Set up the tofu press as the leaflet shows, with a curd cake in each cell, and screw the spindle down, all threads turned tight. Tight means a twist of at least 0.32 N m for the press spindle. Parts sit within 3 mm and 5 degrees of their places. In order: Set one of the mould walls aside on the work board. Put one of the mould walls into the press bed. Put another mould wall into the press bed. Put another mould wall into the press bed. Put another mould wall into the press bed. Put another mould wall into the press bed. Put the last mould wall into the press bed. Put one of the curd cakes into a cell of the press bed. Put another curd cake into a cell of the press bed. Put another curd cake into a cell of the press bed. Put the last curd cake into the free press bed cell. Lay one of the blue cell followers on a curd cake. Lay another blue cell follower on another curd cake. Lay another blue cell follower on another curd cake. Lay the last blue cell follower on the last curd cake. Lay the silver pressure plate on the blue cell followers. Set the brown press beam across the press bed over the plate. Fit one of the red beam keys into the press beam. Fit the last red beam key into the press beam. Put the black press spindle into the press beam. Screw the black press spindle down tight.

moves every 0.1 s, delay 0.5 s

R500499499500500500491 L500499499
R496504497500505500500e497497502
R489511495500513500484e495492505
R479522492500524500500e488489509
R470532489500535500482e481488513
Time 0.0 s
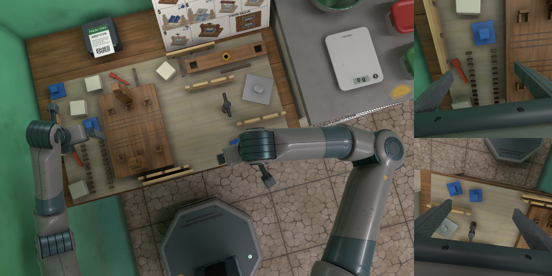C585 R524739260500600500405500470128e604699257 L390778270500600500595500530128e386740190

R464539487500542500500e472499513
R462543486500547500483e466515510
R460545485501548501500e462532505
R460546484501549501483e460538502
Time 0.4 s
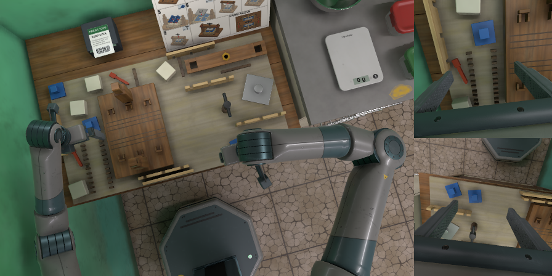C585 R522741259500600500402500478103e604698258 L390778271500600500595500530128e386740191

R459546484501549501500e459543498
R459546485500549501485
R461544485500548500500
R463542486501545500494
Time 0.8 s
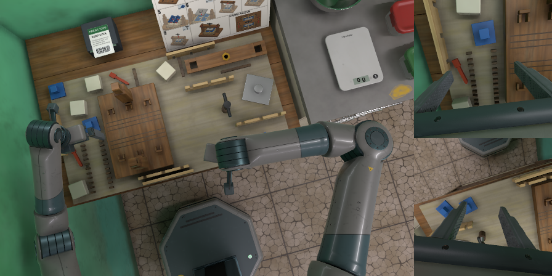C585 R511754256501600499403501525068e596697262 L390778271500600500595500530128e386740191

R469535488501538500500
R476527490501529501500
R485516494501519501500
hold
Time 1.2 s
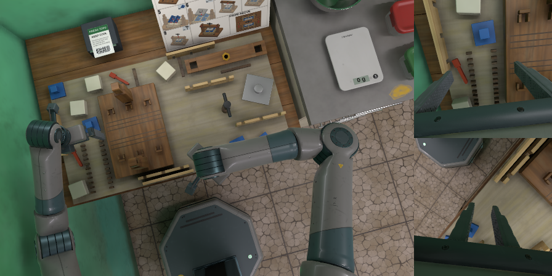C585 R497770251500600499432501573036e582711262 L390778271500600500595500530128e386740191

hold
hold
hold
hold
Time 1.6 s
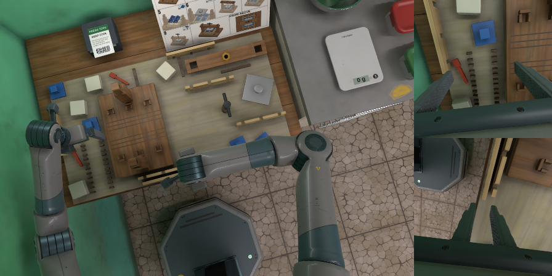C585 R487782247501600500469501595030e571723258 L390778270500600500595500530128e386740191

hold
R501499498
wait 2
R501499499
hold
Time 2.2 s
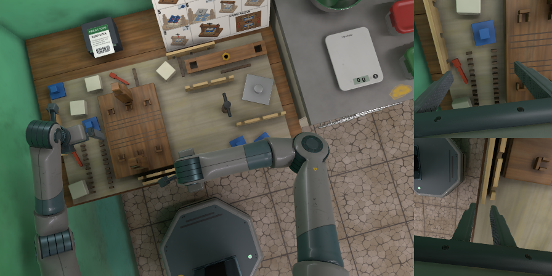C585 R486783247500600500474500596030e569725257 L390778270500600500595500530128e386740191

hold
R501509499
R502521499
R502532499
R501535500
R501531500
R501524499
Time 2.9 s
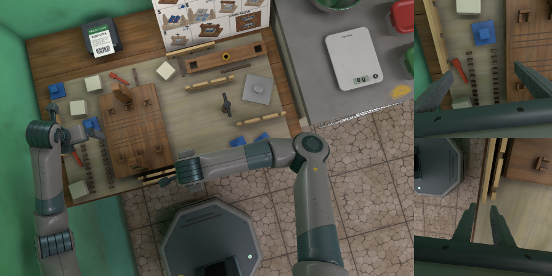C585 R486783247500600500474500596030e569725257 L390778270500600500595500530128e386740191

R500514499
hold
hold
R501499499500500501470
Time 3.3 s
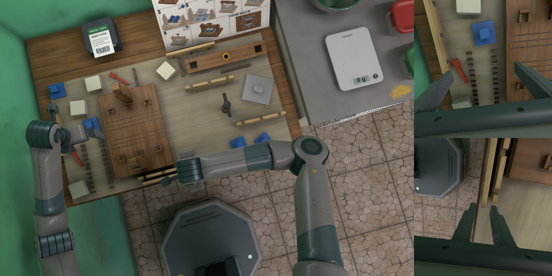C585 R486791247500600500474500596030e570729255 L390778270500600500595500530128e386740191

hold
hold
hold
hold
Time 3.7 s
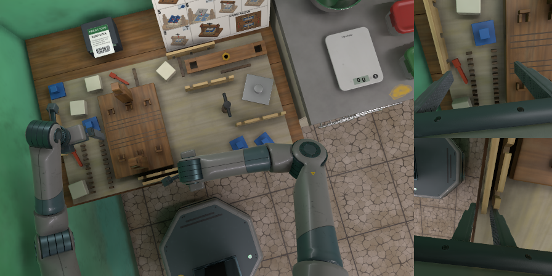C585 R486798247500600500474500596030e571731253 L390778270500600500595500530128e386740191

hold
R500487500
R501473500
R504454501500502500500
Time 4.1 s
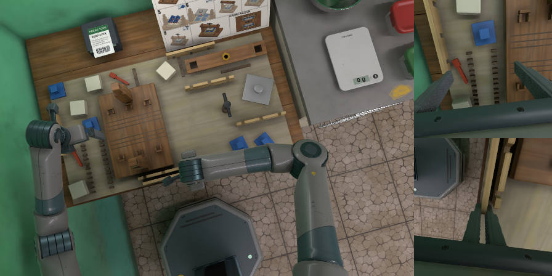C585 R486798247500600500474500596009e571732253 L390778270500600500595500530128e386740191

R512445503500504500500
R528452511500510500500
R545469519500516499500
R555488530500522499500
R554500541500524500500
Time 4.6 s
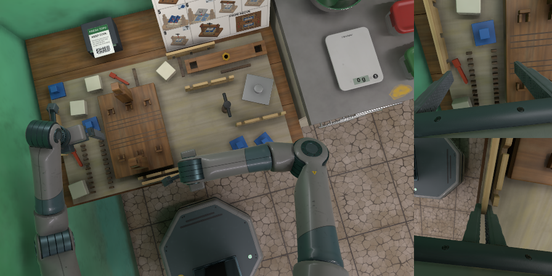C585 R486793247499600500474500596009e571730254 L390778271500600500595500530128e386740191

R542506552500525500500
R530511559500524500500
R517522556501520500500
R511533546501516500500
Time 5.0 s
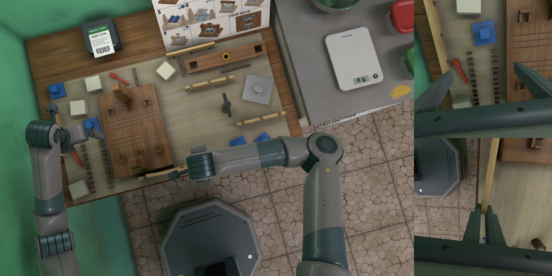C585 R496779251500600501486499599009e578723257 L389778270500600500595500530128e386740191

R505537528501510500500
R503531514
R501520504
R500509500
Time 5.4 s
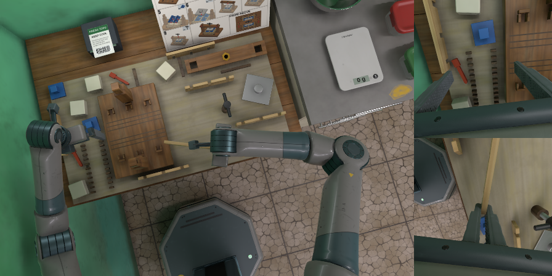C585 R509781266500600499511501599009e592719254 L390778270500600500595500530128e386740191

hold
hold
hold
hold
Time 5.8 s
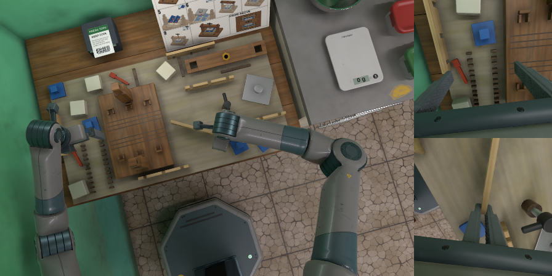C585 R512793278500600500526500597009e593722252 L390778271500600500595500530128e386740191

hold
R499499499
hold
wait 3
R500500499
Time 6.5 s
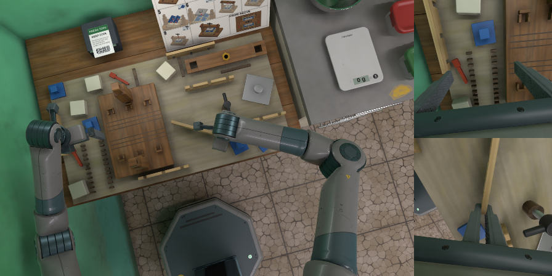C585 R512794278500600500526500597009e593723252 L390778271500600500595500530128e386740191

R500502499
R501504499
R501505499
R501505499
R500505499501500500500
R500505498
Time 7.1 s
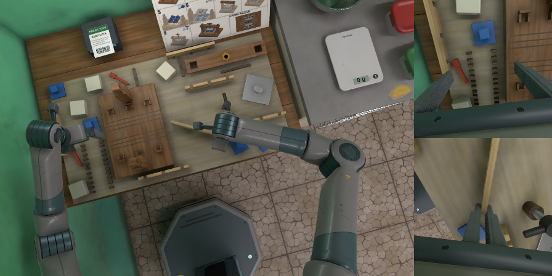C585 R511794278500600500526500597009e592723252 L390778271500600500595500530128e386740191

R500504498
R500503499
R500501499
hold
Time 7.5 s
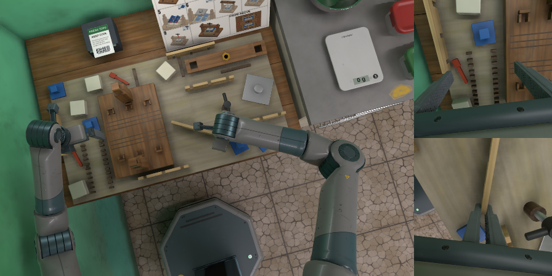C585 R512796278500600500526500597009e592724252 L390778271500600500595500530128e386740191

hold
R501499499500500500515
hold
hold
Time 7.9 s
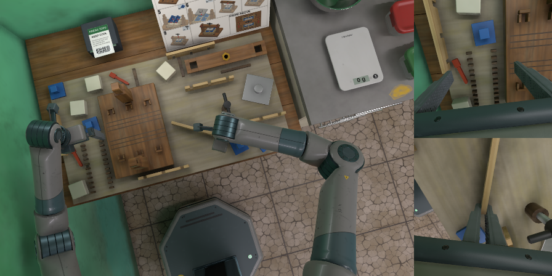C585 R511798278500600501526499597009e592725251 L390778271500600500595500530128e386740191

R500499499
R500497499 L502499499500501500492
R500487499 L509498501500508500500e494492503
R501474500 L520497504500517500476e488484506
